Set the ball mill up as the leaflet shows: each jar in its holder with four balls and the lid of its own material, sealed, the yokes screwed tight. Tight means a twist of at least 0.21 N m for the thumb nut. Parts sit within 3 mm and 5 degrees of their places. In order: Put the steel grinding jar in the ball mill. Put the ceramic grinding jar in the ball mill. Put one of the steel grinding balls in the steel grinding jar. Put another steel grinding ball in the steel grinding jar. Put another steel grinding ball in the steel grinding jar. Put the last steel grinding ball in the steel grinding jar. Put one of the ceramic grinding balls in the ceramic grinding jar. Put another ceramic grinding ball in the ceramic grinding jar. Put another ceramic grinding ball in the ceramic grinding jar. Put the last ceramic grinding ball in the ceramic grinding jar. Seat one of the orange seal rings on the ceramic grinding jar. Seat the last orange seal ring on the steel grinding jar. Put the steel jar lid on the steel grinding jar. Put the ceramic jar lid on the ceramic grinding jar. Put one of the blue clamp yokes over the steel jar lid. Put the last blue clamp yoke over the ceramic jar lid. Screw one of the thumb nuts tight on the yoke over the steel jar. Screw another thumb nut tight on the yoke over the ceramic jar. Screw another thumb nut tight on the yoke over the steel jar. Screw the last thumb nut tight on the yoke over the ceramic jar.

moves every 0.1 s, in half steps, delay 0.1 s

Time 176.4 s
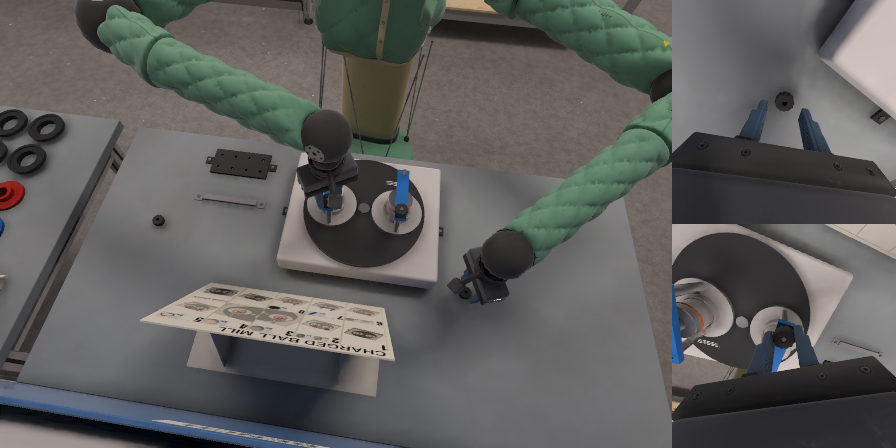C564 R497684355500600500408500462028e392623427 L578717314500600500481500598044e674636393

R498496503500546500500e511496493
R498496503500586500500
R498496503500606500500
R498496503500612500500
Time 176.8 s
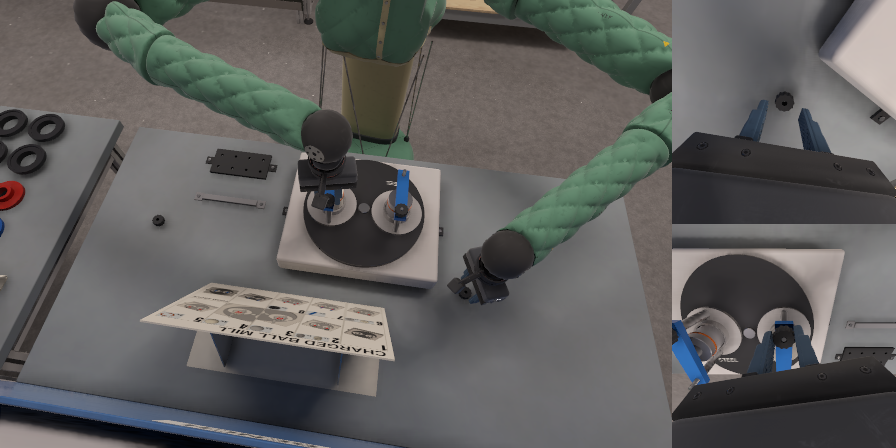C564 R497684355500600500400500503028e392621427 L578717314500600500481500598044e674636393

R498496503500612500500e511492493
R498496503500612500500
R498496503500608500500
R498496503500610500500
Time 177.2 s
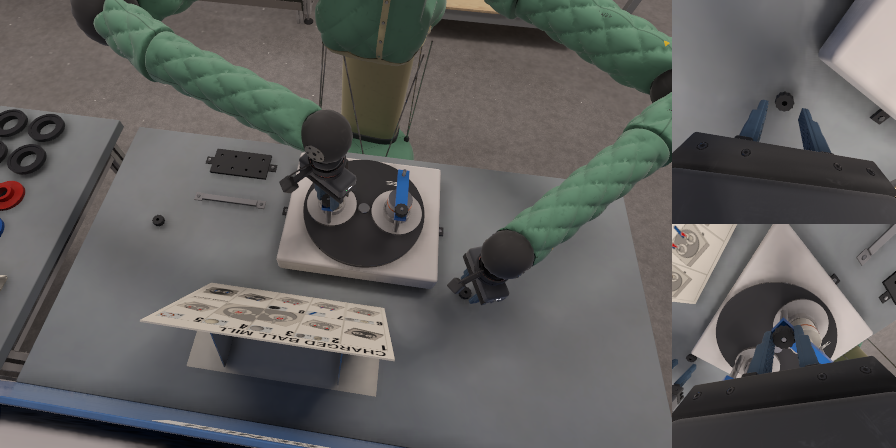C564 R497684355500600500434500575028e392618427 L578717314500600500481500598044e674636393

R498496503500612500500e511490493
R498496503500610500500
R498496503500610500500
R498496503500610500500e512490494
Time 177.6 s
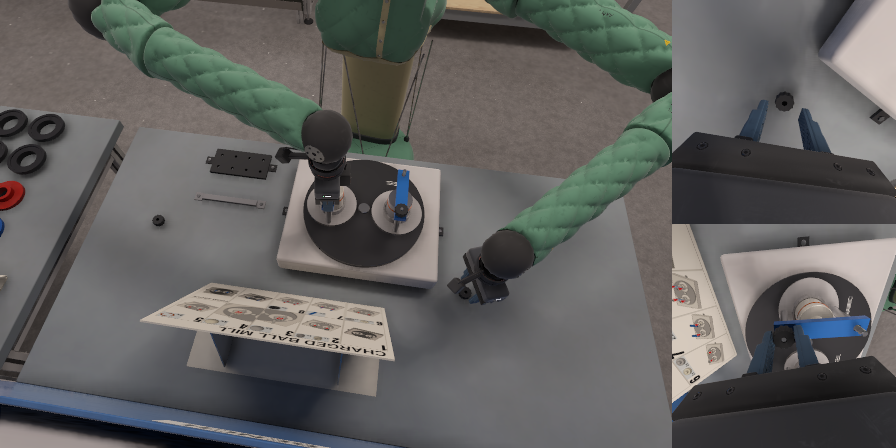C564 R497684355500600500511500599028e393615427 L578717314500600500481500598044e674635393

R498496503500610500500
R498496503500610500500
R498494503500608500500
R498494503500608500500e513486493
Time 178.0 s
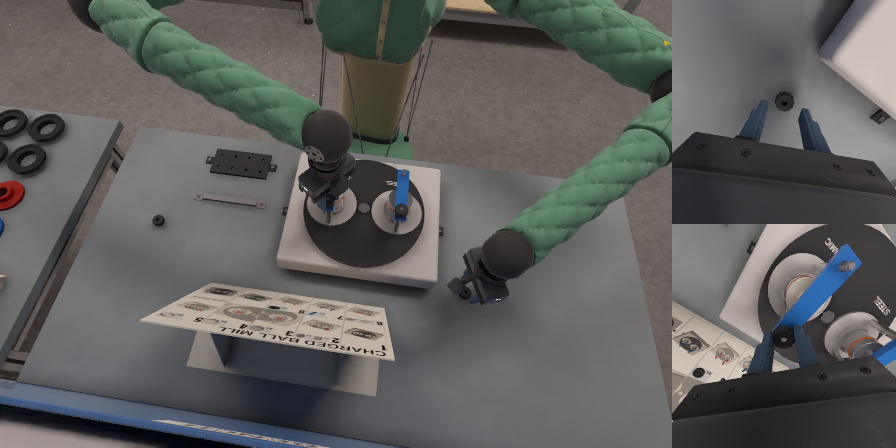C564 R497684355500600500580500560028e393612428 L578717314500600500481500598044e674636393

R498494503500610500500
R498494503500608500500
R498494503500608500500e515488494
R498494503500606500500
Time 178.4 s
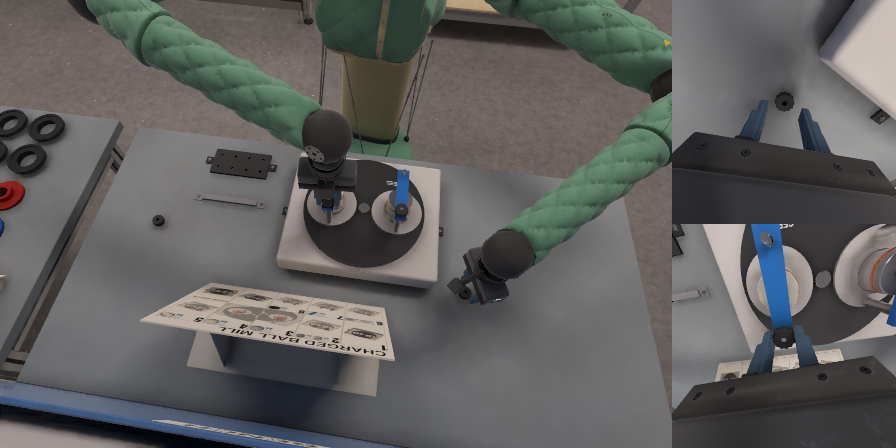C564 R497684355500600500598500482028e394608428 L578717314500600500481500598044e674636393

R498494503500610500500
R498494503500610500500e516484492
R498494503500610500500
R498494503500608500500
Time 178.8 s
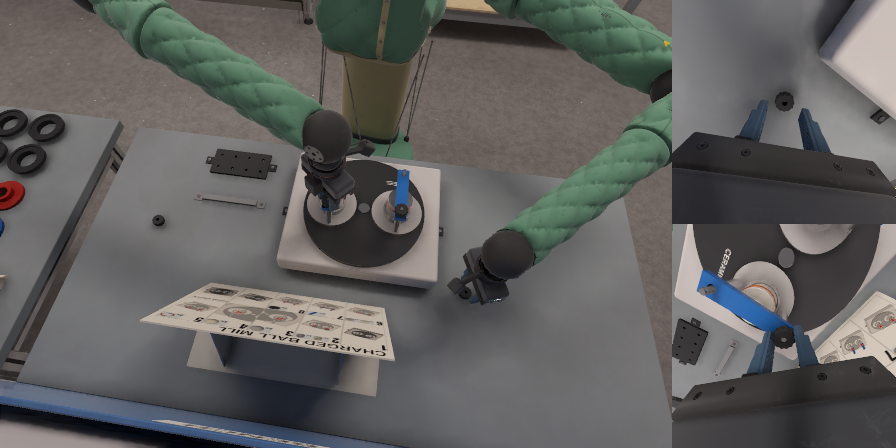C564 R497684355500600500553500416028e396603428 L578717314500600500481500598044e674636393

R498494503500608500500
R498494503500604500500e521478493
R498494503500564500500
hold
